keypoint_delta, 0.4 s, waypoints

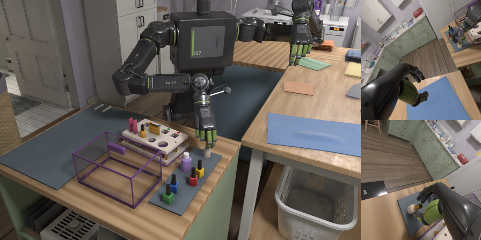R 110 625 916, 0 100 0, 16 0 -99, 29, tips 15 25 124, 24 68 126, 7 69 125, -10 40 66, -21 39 59. L 448 374 1124, 0 100 -1, 17 1 99, 32, tips 15 -23 124, 24 -70 125, 7 -70 125, -10 -41 66, -21 -39 60. Base. Camera 698, 0 50 87, 100 -1 0

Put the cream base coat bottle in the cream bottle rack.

R500500500502500490498500510t500505500i500494500m500495500r500500500l500500500 L500500500t500500500i500501500m500501500r500500500l500500500 B500500500
